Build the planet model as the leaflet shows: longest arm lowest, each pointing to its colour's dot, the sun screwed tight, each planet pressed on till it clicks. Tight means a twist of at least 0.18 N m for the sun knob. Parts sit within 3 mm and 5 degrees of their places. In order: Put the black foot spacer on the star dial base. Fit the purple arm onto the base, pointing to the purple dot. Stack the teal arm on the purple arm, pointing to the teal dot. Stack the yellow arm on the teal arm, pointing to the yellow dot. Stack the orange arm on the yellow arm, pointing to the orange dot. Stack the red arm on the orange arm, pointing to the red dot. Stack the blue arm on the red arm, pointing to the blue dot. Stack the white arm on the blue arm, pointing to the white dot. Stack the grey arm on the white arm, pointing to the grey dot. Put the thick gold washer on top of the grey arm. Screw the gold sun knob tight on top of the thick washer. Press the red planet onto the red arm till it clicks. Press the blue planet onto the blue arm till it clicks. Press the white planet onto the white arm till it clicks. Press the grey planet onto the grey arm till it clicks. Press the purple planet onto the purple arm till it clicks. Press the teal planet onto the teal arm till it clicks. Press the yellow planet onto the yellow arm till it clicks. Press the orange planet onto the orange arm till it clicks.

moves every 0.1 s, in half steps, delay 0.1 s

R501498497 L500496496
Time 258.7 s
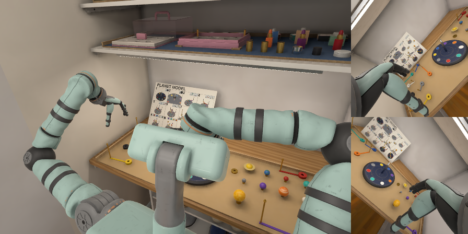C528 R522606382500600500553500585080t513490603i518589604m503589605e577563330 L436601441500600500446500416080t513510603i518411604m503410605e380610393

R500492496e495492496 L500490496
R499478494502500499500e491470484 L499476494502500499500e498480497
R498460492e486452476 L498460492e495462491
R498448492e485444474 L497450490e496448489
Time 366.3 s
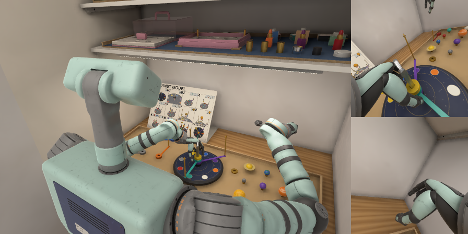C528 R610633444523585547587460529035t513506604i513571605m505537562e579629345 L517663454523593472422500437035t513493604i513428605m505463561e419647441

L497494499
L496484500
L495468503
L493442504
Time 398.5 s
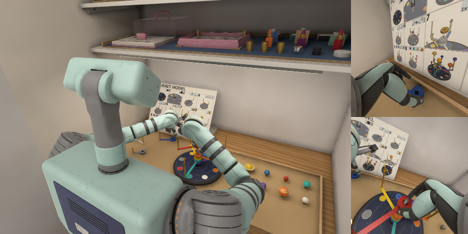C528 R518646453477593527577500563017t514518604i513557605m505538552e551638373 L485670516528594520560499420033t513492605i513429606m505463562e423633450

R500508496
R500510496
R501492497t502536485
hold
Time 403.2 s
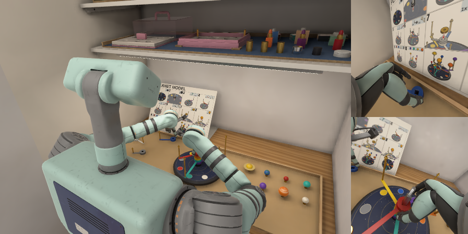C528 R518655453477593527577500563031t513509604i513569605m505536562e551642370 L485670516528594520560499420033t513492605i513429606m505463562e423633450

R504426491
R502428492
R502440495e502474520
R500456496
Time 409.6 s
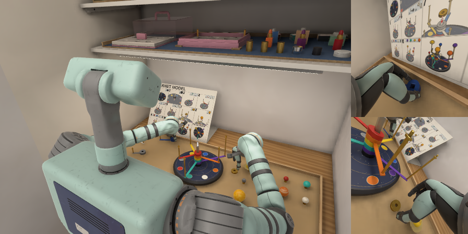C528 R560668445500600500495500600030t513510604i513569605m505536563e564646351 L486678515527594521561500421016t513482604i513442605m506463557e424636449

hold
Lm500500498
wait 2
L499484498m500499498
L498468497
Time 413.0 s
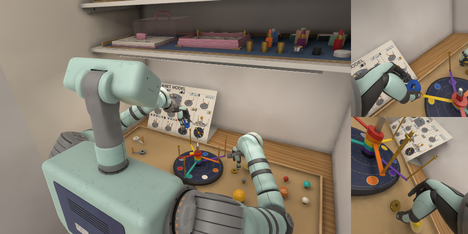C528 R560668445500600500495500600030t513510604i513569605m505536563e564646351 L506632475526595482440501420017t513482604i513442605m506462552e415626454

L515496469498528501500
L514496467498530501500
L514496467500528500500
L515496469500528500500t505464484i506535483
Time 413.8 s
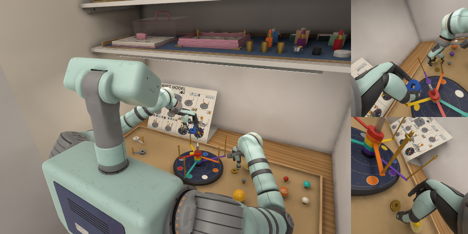C528 R560668445500600500495500600030t513510604i513569605m505536563e564646351 L512631462515595472412500453017t514481604i512442605m506462552e421626454

L511516471502524499500
L510524476500520500500
L506520483500514500500
L503510489500508500500
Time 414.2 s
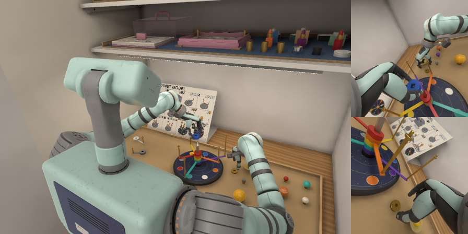C528 R560668445500600500495500600030t513510604i513569605m505536563e564646351 L515636456510595470405500470017t515481604i512442605m506462552e424629452

L502502495e508510493
hold
hold
Lt502465485
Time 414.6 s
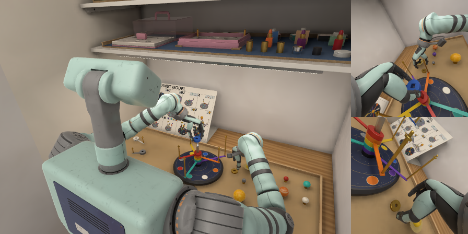C528 R560668445500600500495500600030t513510604i513569605m505536563e564646351 L516638454508595470404500474017t515481604i512442605m506462552e425631451

hold
L499498498500502500500
L501498497500504500500
L501502497499504498500
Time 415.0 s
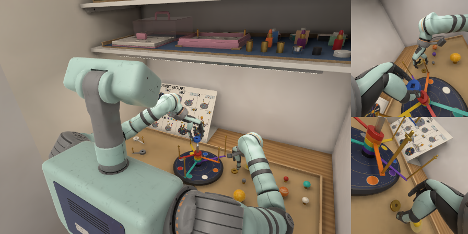C528 R560668445500600500495500600030t513510604i513569605m505536563e564646351 L516638455508595470403500475017t514481604i512442605m506462552e425631451

L501506497499504498500
L501506497500504500500
L501508497
L499508498
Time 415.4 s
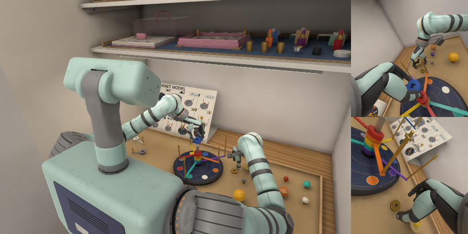C528 R560668445500600500495500600030t513510604i513569605m505536563e564646351 L517640454508595469403500478017t514481604i512442605m506462552e426632451

L499508498
L499508498t501465484i507536482
L499508498
L499506498
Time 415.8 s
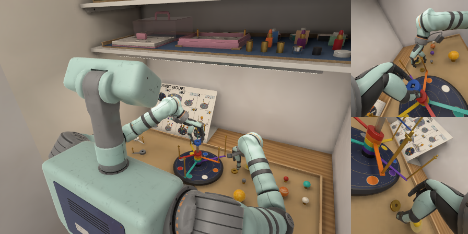C528 R560668445500600500495500600030t513510604i513569605m505536563e564646351 L517642454508595469403500478017t513481604i512442605m506462552e426633450

L498506497
L496508497
L497508499
L499508498
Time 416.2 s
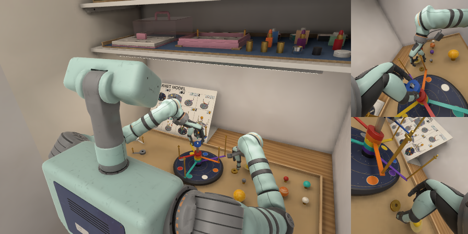C528 R560668445500600500495500600030t513510604i513569605m505536563e564646351 L517645454508595469403500478016t510481604i513442605m506462552e425634449

L499510498t506465485
L497510499
L497510499
L499496498
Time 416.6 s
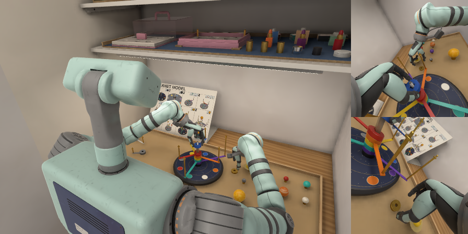C528 R560668444500600500495500600030t513510604i513569605m505536563e564646351 L517646454508595469403501477017t512481604i513442605m506462552e425635449

L499496498
hold
hold
hold
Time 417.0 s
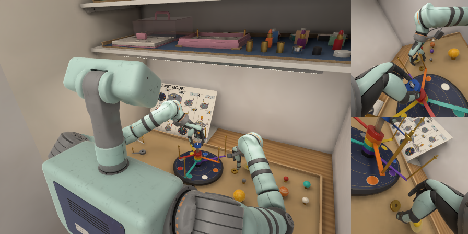C528 R560668445500600500495500600030t513510604i513569605m505536563e564646351 L517646454508595469403500477017t512481604i513442605m506462552e425635449

hold
hold
L497498499503498501500
L498498497505496502500
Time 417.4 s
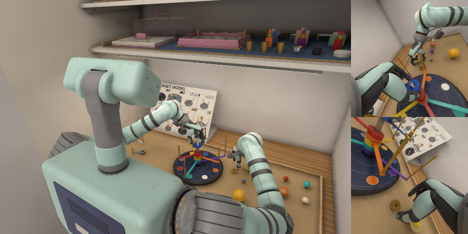C528 R560668445500600500495500600030t513510604i513569605m505536563e564646351 L517646454508595469403500477017t512481604i513442605m506462552e425635449

L498498497505494502500
L498500497505494502500
L498502497505496502500
L497504499t506464485
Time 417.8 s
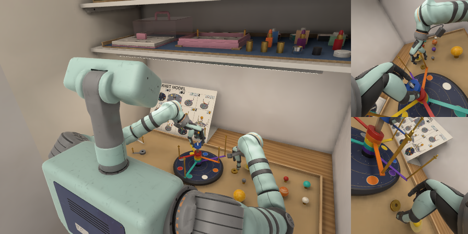C528 R560668445500600500495500600030t513510604i513569605m505536563e564646351 L517647454507596473404500473017t512481604i513442605m506462552e425635449

L497506499
L497508499
L499508498
L498508497
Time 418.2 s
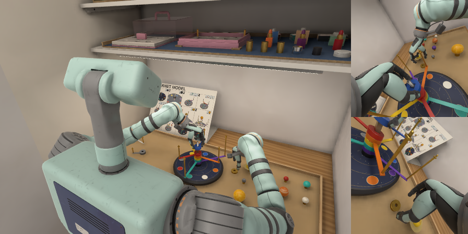C528 R560668445500600500495500600030t513510604i513569605m505536563e564646351 L517649454507596474404500473017t513481604i513442605m506462552e425636448

L496508497
L497508499
L499510498
L498508497
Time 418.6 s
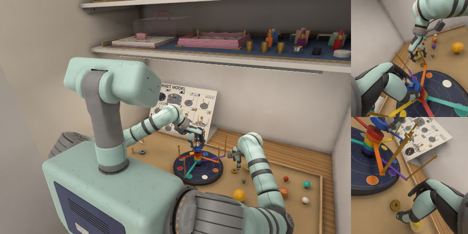C528 R560668445500600500495500600030t513510604i513569605m505536563e564646351 L517651454507596474404500473017t514481604i513442605m506462552e424637448

L496508497
L497510499
L499508498
L498504497
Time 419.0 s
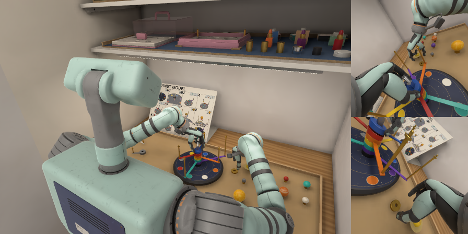C528 R560668445500600500495500600030t513510604i513569605m505536563e564646351 L517653454507596474404500473017t514481604i513442605m506462552e424639447

L496502497
hold
hold
hold
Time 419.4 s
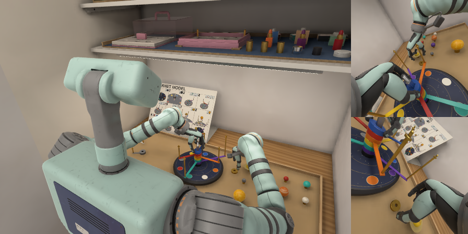C528 R560668445500600500495500600030t513510604i513569605m505536563e564646351 L517654454507596474404500473017t513481604i513442605m506462552e424639446

L499496498
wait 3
Lt502475492i504525491
Lt500494499i500506499
Lt500501500i499499500
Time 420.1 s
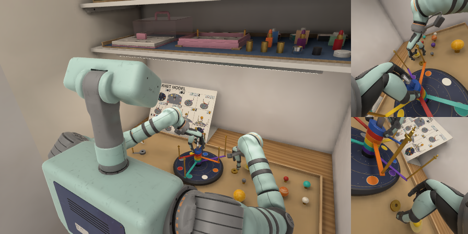C528 R560668445500600500495500600030t513510604i513569605m505536563e564646351 L517654454507596474404500473017t513482604i515442606m506462552e424639447

L498498497t501501500i498499500
Lt501501500i499498500
Lt501502500i500498500
Lt500507499i499494499m500501502
Lt500511499i500489499m500501506
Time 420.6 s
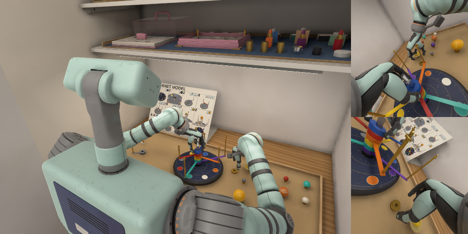C528 R560668445500600500495500600030t513510604i513569605m505536563e564646351 L517654454507596474404500473021t513484604i513438606m506462552e424639446

Lt500508500i500492500m500501507
Lt499504501m500501506
Lm500500505
hold
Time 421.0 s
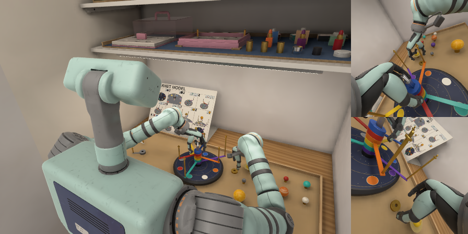C528 R560668445500600500495500600030t513510604i513569605m505536563e564646351 L517654454507596474404500473034t513493604i513429605m506463559e424639446

Lt500499500
hold
L499494498
L498486501
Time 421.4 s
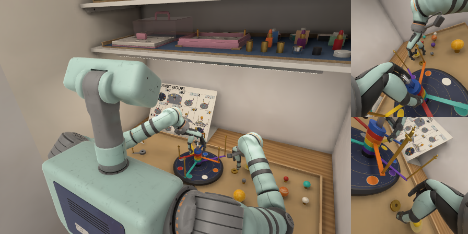C528 R560668445500600500495500600030t513510604i513569605m505536563e564646351 L517654454507596474404500473033t513492605i513429606m506463562e424639446

L496474505
L497452506
L497438506
L496440505
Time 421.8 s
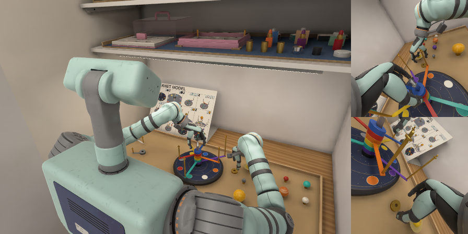C528 R560668445500600500495500600030t513510604i513569605m505536563e564646351 L516646456507596474404500473033t513492605i513429606m506463562e424636449

L497450502
L498466501
L499480498
L499490498
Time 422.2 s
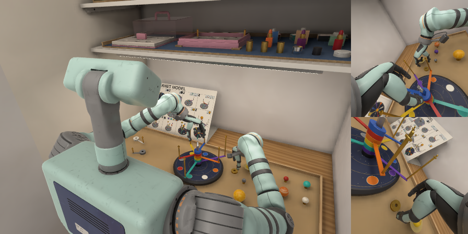C528 R560668445500600500495500600030t513510604i513569605m505536563e564646351 L516638456507596474404500473033t513492605i513429606m506463562e425629452

hold
hold
L489496504500496500500
L476496514501490502500
L456498527501480502500e464506502
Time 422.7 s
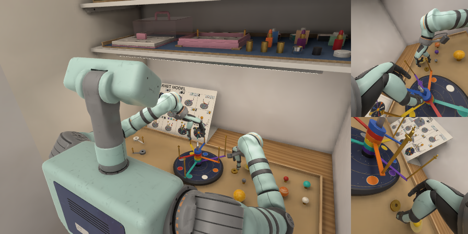C528 R560668445500600500495500600030t513510604i513569605m505536563e564646351 L515637457508596474404500472033t513492605i513429606m506463562e424628453

L438498541503472501500
L430498546503468501500
L428498547501468502500
L429498549501470502500
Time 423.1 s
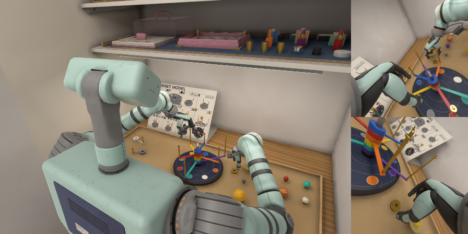C528 R560668445500600500495500600030t513510604i513569605m505536563e564646351 L503637466512597478411500453033t513492605i513429606m506463562e412629453

L429498549501470502500e446498494
L429498549501470502500
L430498551501470502500
L430502551502472503500
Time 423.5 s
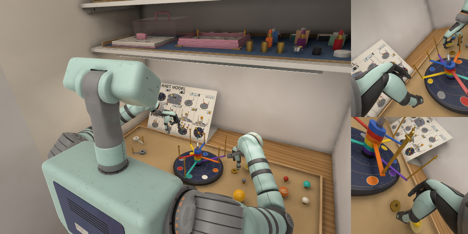C528 R560668445500600500495500600030t513510604i513569605m505536563e564646351 L488637477516597481425500434033t513492605i513429606m506463562e399628452

L429506549502472503500
L429508549501472502500e459502484
L430514551503474501500
L432518550504474503500
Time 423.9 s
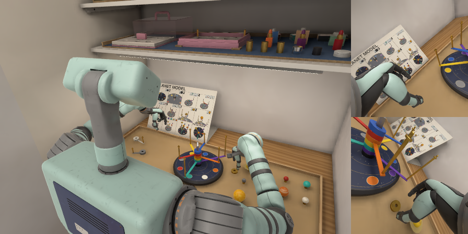C528 R560668445500600500495500600030t513510604i513569605m505536563e564646351 L472639489518597485441499419033t513492605i513429606m506463562e387626449

L432520547502476503500
L433524549501476502500
L435528548501476502500
L439530546501476502500e486514487
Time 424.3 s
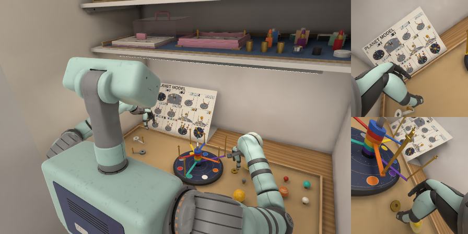C528 R559668445500600500495500600030t513510604i513569605m505536563e564646351 L456644501520598490457499410033t513492605i513429606m506463562e379627445

L440532545501478502500e490516487
L441538542501480502500e492514486
L443542541502480503500e495516487
L447552536501480502500
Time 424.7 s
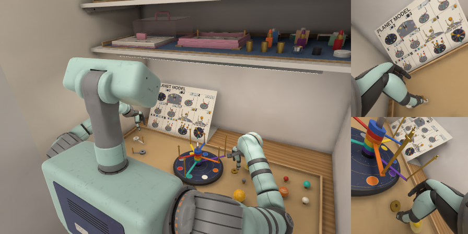C528 R560668445500600500495500600030t513510604i513569605m505536563e564646351 L442653512520598493473499404033t513492605i513429606m506463562e376629441

L453558531503484501500
L467556523503488501500
L480552513
L487536505501496502500
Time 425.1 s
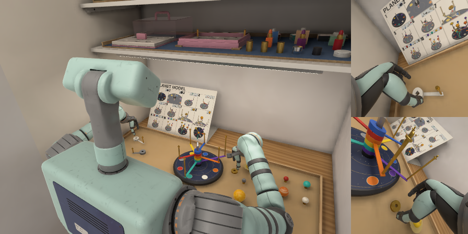C528 R559668445500600500495500600030t513510604i513569605m505536563e564646351 L432665519520598496485499401033t513492605i513429606m506463562e376634439

L494520501
L497508499
hold
hold
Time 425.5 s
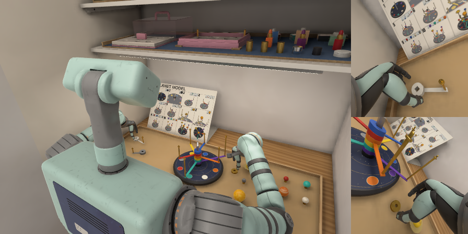C528 R559668445500600500495500600030t513510604i513569605m505536563e564646351 L430672521520598497487499401033t513492605i513429606m506463562e376636438

hold
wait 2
L503494496
hold
hold
